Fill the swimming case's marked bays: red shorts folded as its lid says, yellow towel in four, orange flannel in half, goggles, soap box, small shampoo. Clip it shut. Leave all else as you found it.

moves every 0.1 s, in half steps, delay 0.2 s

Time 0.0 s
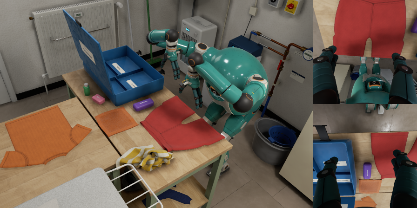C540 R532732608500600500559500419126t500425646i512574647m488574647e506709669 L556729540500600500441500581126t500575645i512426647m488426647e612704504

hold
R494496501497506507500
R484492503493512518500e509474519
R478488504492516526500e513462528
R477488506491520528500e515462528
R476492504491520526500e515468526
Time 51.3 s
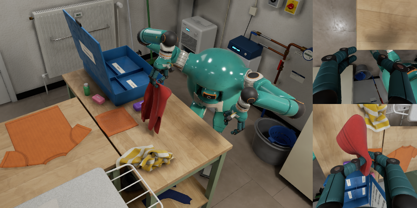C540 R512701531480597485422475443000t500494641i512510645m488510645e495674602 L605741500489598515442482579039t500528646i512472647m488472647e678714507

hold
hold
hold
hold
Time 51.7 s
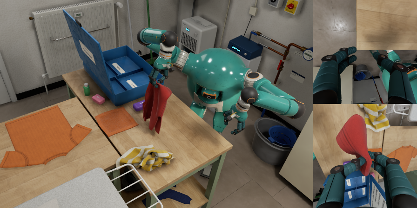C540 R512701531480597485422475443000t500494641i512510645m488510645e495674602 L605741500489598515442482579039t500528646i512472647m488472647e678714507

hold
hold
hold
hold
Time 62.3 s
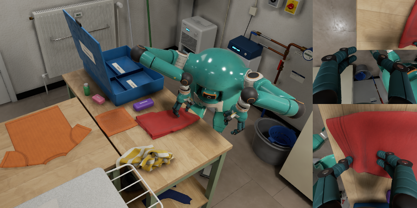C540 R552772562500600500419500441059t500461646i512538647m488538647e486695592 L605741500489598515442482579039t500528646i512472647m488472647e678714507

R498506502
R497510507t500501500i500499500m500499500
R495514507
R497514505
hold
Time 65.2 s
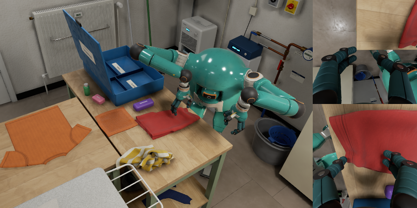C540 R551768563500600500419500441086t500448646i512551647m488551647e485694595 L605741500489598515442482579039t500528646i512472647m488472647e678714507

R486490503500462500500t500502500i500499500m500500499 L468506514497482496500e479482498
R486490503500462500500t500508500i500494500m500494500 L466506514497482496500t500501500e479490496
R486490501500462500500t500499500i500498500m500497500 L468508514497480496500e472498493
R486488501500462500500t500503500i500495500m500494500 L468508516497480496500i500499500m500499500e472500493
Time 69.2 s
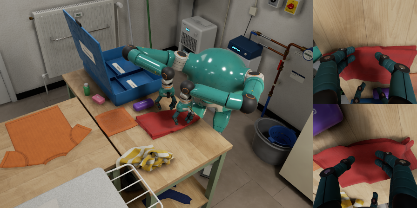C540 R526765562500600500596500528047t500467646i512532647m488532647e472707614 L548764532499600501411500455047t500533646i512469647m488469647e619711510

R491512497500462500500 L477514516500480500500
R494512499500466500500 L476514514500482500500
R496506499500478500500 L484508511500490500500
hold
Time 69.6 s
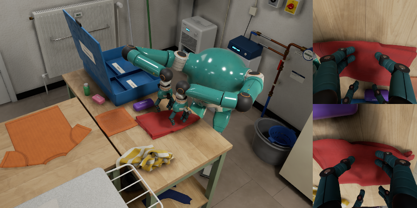C540 R524768561501600500583499556047t500467646i512532647m488532647e471708614 L542768536500600501418500442047t500533646i512469647m488469647e614711513

R500500500
hold
R500502500t500499500m500501500 L500502500i500499500m500499500
R500508498 L500510500
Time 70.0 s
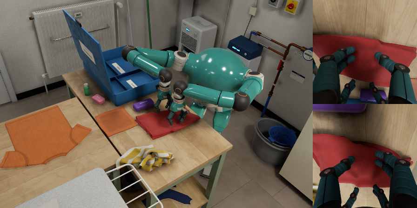C540 R524768561501600500581499559047t500467646i512532647m488532647e471709614 L542768537500600501419500441047t500533646i512469647m488469647e613711513

R500514498 L502516502t500501500
R499518496 L500520502i500499500m500499500
R499520496t500499500i500501500 L498522500t500501500i500499500m500499500
R499520494498502502500 L496522503498500500500
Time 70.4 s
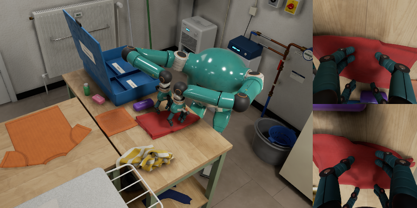C540 R524771561500600500581499559048t500467646i512532647m488532647e471710614 L542771537500600501419500441048t500533646i512468647m488468647e613713513

R499518496 L497520505
R500512498
L500504500
hold
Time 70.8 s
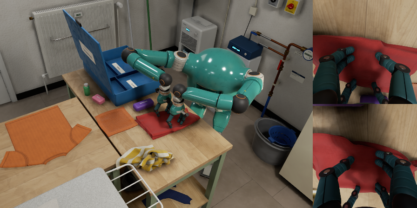C540 R524774560499600500581501558049t500466646i512533647m488532647e471711613 L541775538500600500419500441049t500534646i512468647m488468647e612715513

hold
R500502500 L500502500
R500506500 L500506500
R500508500 L500510500
R500508500 L500510500
R500508500 L500510500
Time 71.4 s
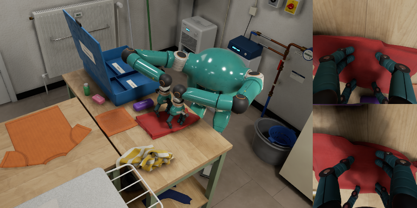C540 R524775560499600500581501558049t500466646i512533647m488532647e471712613 L541775538500600500419500441049t500534646i512468647m488468647e612715513

R500508500 L500510500
R500510500m500501500 L500510500t500501500i500499500m500499500
Ri500501500
Ri500501500m500502500
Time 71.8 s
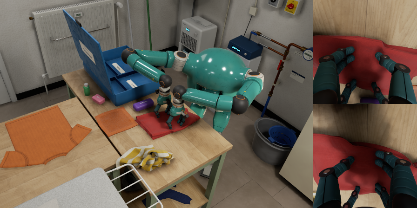C540 R524776560500600500581501558049t500466646i512532647m488532647e471712613 L541776538500600500419500441049t500534646i512468647m488468647e612716513

Lt500501499
Ri500501500 Li500498500
hold
Lt500501500m500498500
Rt500504499i500498500m500498500 Lt500497500i500502500m500502500
Rt500511498i500492499m500492499 L500510500t500489498i500509499m500509499
Rt500518496i500486498m500487498 Lt500481495i500515497m500515497
Rt500518495i500486497m500486497 Lt500480495i500516497m500517497
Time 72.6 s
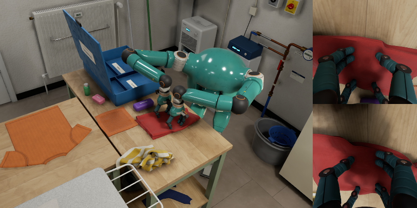C540 R524777560500600500581500558040t500472644i512529646m488529645e471712613 L541777538500600500419500441040t500528644i512471645m488471645e612716513

Rt500514496i500487498m500487498 Lt500484496i500514497m500515497
R498506498t500506500i500493500m500493500 L500508498t500494500i500507500m500507500
R498506500t500500502i500498501m500498501 Lt500500502i500503501m500503501
R498508500t500497503m500500502 L500508498t500503503i500500502m500500502
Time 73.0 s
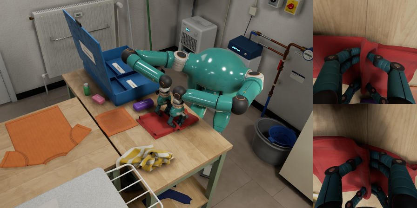C540 R524777560500600500581500558012t500487641i512517644m488517643e471713612 L541777538500600500419500441011t500512640i512485643m488485643e612716513

Rt500497502i500501502 Lt500503502i500499502
Rt500496502m500501502 Lt500503502m500499502
Ri500502502m500502502 L500512498t500504502i500498502m500498502
Rt500493502i500505502m500505502 Lt500507502i500495502m500495502
Rt500490502i500508502m500508502 L500510498t500510502i500491502m500491502
Rt500490502i500509502m500509502 Lt500510502i500490502m500490502
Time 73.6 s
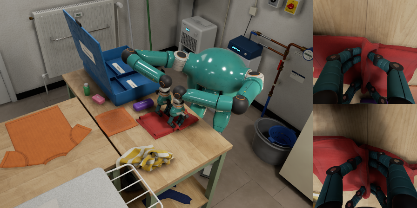C540 R524777560500600499581501558015t500484643i512516645m488516645e471712613 L541777538499600500419499441014t500516643i512485645m488485645e612716513

R498508500t500490502i500510502m500510502 Lt500509502i500489502m500489502
R500508500502500500500t500491502i500510502m500510502 Lt500507501i500490502m500489502
Rt500492502i500510502m500510502 Lt500506501i500490502m500490502
Ri500509502m500509502 L502510500t500505501i500491502m500491502
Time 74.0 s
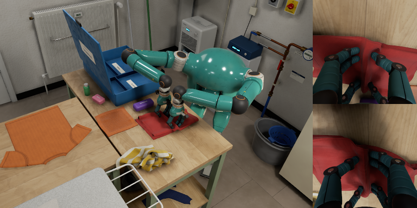C540 R524777560500600499581501558028t500476645i512521646m488521645e471712612 L541777537499600500419499441029t500525645i512479645m488479645e612716513

R498510502t500501500i500500501m500500501 Lt500498500i500499501m500499501
Rt500511497i500492498m500492498 Lt500488497i500507499m500508499
R498508502t500519494i500485496m500486496 Lt500479493i500515496m500515496
Rt500521492i500484495m500484495 L500510500t500477491i500517495m500518495
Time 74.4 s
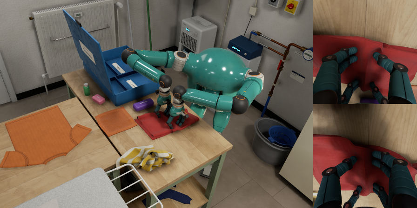C540 R524776560500600499581500558034t500473645i512525646m488524646e471712613 L541777537499600500419499441034t500526645i512476646m488476646e612716513

R498508500t500518492i500484495m500484495 Lt500482492i500516495m500516495
Rt500509497i500491498m500490498 L500506500t500492497i500509498m500509498
R500506500t500502501i500496501m500496501 L500508500t500498501i500504501m500504500
Rt500499502i500499501m500499501 L500510498t500501502i500501501m500501501
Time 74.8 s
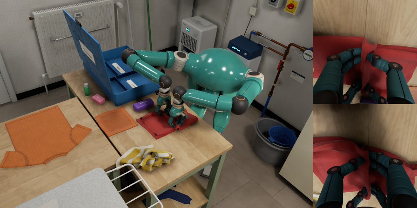C540 R524777560500600500581500558003t500491640i512511643m488511643e471713612 L541777538499600500419500441004t500510640i512488643m488488643e612716513

R498508500t500498502i500500501m500500501 Lt500502502i500500501m500500501
R498510500t500497502i500501501m500501501 Lt500502502i500499502m500499502
Rt500497502 Lt500502502
Rt500495503i500504502m500503502 Lt500504502i500497502m500497502
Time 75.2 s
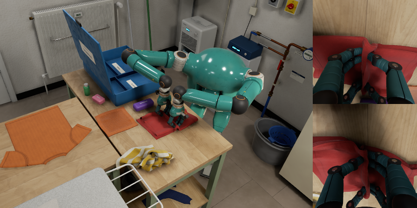C540 R524777560500600499581501558006t500488642i512511644m488511644e471713612 L541777538499600500419499441008t500513643i512488645m488488645e612716513

R498508500m500504502 Lt500502502
Rt500500501i500500501m500500501 Lt500498500i500501500m500501500
Rt500505498i500496499m500496499 L500510500t500495499i500503500m500503500
Rt500505499 Lt500497499i500502500
Rt500510496i500492498m500492498 Lt500492497i500506499m500506499
Rt500515493i500488496m500488496 Lt500487495i500510497m500510497
Rt500523487i500481492m500482492 Lt500479489i500516493m500516493
Rt500524486i500480491m500481491 Lt500476486i500519491m500519491
Rt500524486m500481491 Lt500474484i500521490m500521490
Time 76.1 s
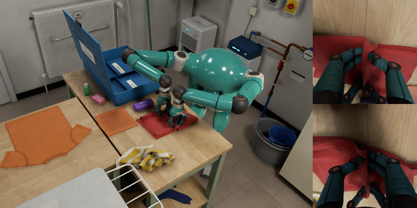C540 R524777560500600499581500558001t500491642i512509644m488509644e471713612 L541777538499600500419499441003t500510643i512490644m488490645e612716513

Ri500480490
Rt500524485
R498508500
hold
hold
L500512498
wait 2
R498498500 L502498498
R498486500 L500486498
R500476500 L499476496
R500470500m500481491 L500470498500500498500
R500470502500498500500 L502470498
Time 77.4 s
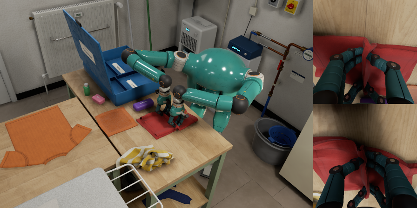C540 R524775560500600500581500558000t500491642i512508644m488508644e471712613 L541775537500600500419500441002t500509643i512490645m488491645e612715513

R500470502 L502472498
R500472500 L502470498
R500474498 L500472500m500521489
R500484500502500500500 L500484500
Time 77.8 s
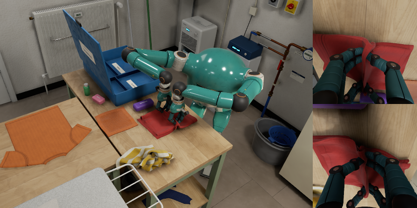C540 R524768560500600500581500559000t500491642i512508644m488508644e471709613 L541769537500600500419500441002t500509643i512490645m488491645e612711514

L500494500
L500500500502500500500
hold
hold
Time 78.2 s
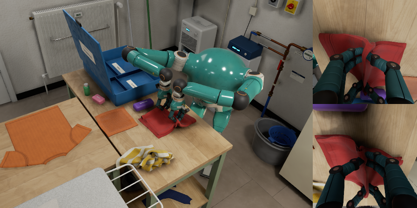C540 R524766560500600501581500559000t500491642i512508644m488508644e472709613 L541766537501600500419501441002t500509643i512490645m488491645e612710514

hold
R500476500 L500476500
R500452500 L498452502
R500438500 L498440500
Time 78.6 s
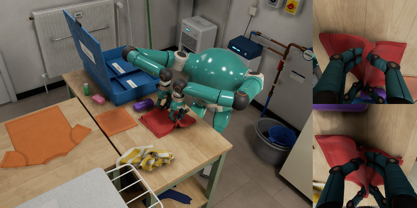C540 R524764560500600501581499559000t500491642i512508644m488508644e472708613 L541764537501600501419501441002t500509643i512490645m488491645e612710514

R502438502t500524485e507474503 L500442500
R504438501e508472501 L500442500
R504440501 L498440502
R502442500 L497440505
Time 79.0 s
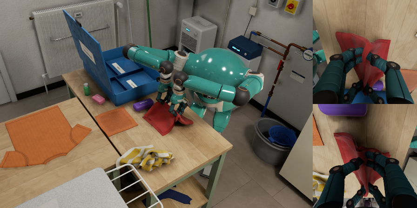C540 R525749560500600500581500559000t500491642i512507644m488507644e473703614 L541750537500600501419501441002t500509643i512490645m488491645e612703516

R502446498498500500500 L497442505
R502448498 L501444504498500502500
R502452500498500502500 L505450503i500522489
R504454499499500504500 L506452501498500502500
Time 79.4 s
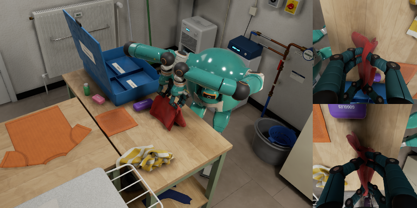C540 R525739560500600500581500559000t500491642i512507644m488507644e475699613 L541739538500600500419500441002t500509643i512490645m488491645e611697520

R504456499 L502452502498500502500
R502456502498500502500e510478498 L504454501496500503500
R503454504498500502500e512474500 L504454501
R505452503498500502500 L502452502498498502500
